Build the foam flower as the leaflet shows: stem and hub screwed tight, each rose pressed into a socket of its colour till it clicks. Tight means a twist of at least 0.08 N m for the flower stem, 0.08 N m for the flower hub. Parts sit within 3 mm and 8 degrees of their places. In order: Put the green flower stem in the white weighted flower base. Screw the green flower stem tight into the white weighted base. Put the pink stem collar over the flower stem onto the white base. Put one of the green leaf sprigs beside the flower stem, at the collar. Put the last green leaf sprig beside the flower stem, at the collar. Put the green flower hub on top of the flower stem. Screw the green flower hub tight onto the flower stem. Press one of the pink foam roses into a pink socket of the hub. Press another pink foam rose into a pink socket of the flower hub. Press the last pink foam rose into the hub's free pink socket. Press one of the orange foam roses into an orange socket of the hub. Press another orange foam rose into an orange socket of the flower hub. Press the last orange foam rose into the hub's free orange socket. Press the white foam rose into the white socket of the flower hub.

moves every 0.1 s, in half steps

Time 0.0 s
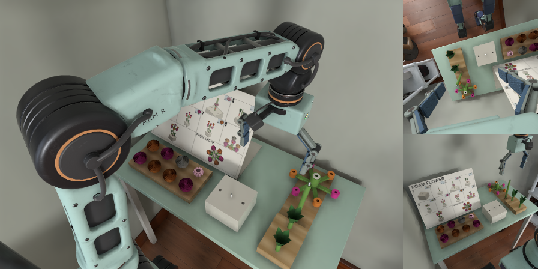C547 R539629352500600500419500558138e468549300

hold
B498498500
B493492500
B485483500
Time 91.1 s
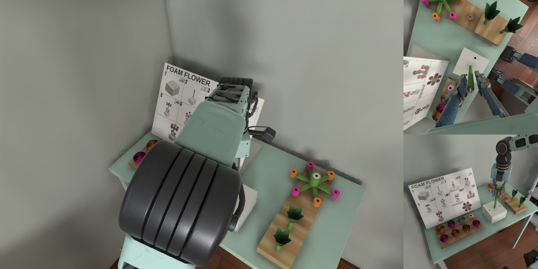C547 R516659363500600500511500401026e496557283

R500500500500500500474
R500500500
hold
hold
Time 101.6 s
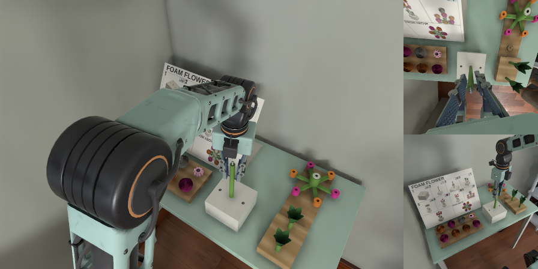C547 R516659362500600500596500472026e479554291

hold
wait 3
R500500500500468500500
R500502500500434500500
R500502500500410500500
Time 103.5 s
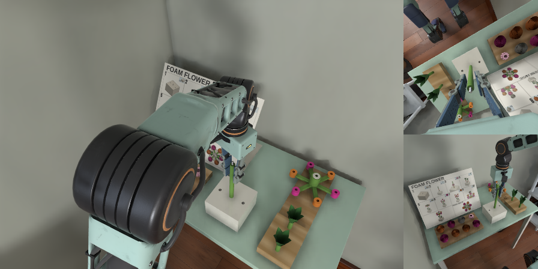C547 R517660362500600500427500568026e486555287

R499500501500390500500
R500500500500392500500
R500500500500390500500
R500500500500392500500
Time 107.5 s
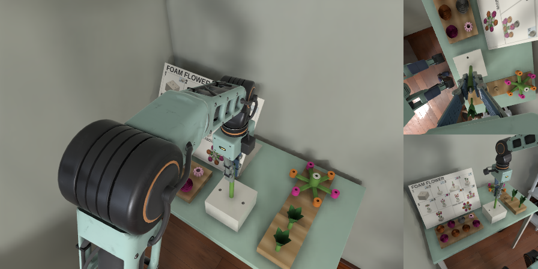C547 R516660362500600500569500573012e482555290

R501498501500578500500
R500498500500566500500
R500498500500560500500
R500498500500568500500
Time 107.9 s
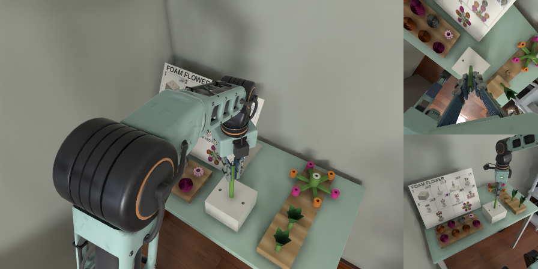C547 R516660362500600500594500534012e481555290

R500498500500576500500
R500498500499570499500
R500498500499558499500
R500498500500534500500
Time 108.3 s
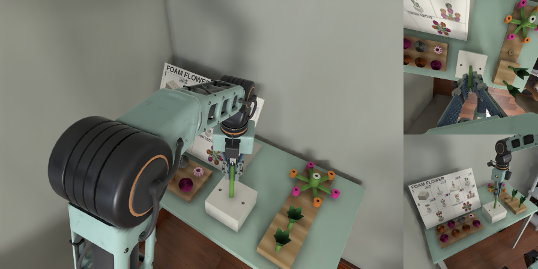C547 R516660363500600500598500479013e479555291

hold
R500498500500502500500
hold
R500498500500502500521
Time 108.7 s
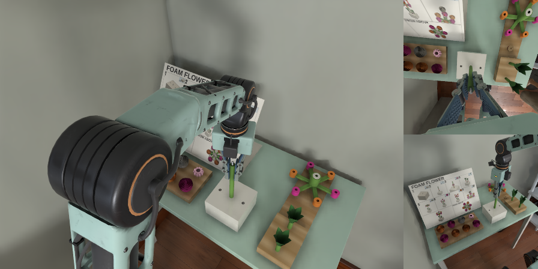C547 R516660363500600500597500474012e479555291

hold
R499500499500500500500
R499502499
hold
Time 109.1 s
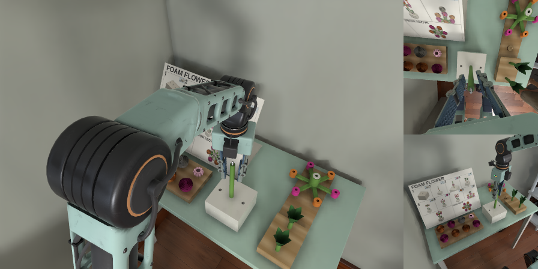C547 R516660362500600500596500474034e479555291

hold
R500496500
R500478500
R500452500
R500424500
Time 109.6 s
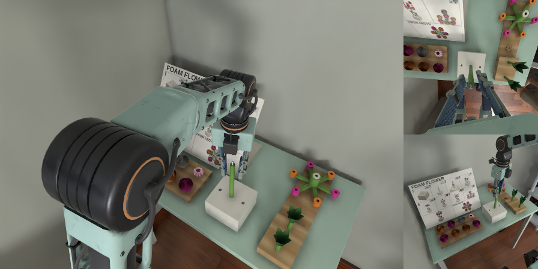C547 R516656363500600500596500474033e478554289

R499408504499496501505
R493426532493480502500
R486466565485462502508
R472522580477452501500
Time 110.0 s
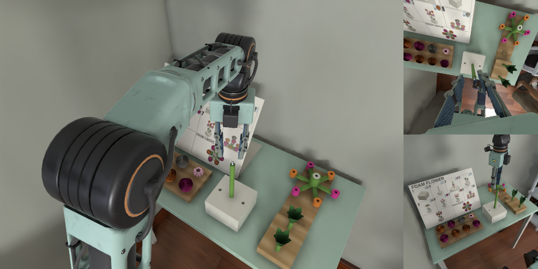C547 R514640369499600495599500488044e479556294

R460564579473448500504
R451584571473448497500
R447590563474450496500e501570602
R444594555473452492503e488576599
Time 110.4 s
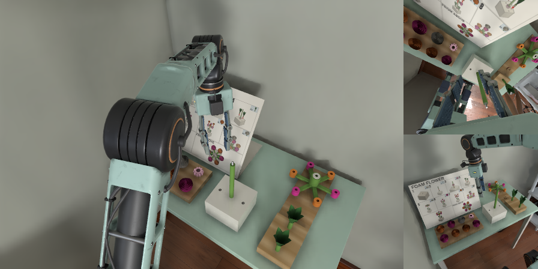C547 R504655384506597475597500526048e482570318

R445594550472456489504
R440594543474456487500
R444590536476460484500
R458576524482470487500
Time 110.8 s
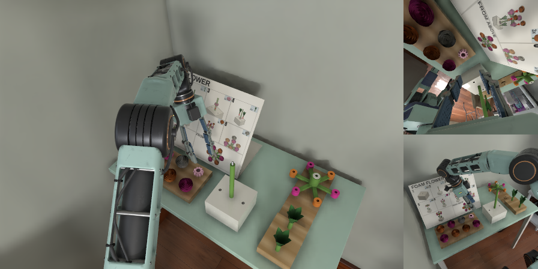C547 R492675394525589461583500555052e473588337

R472562513488478489500
R489544504494488495500
R496532502
R500518500
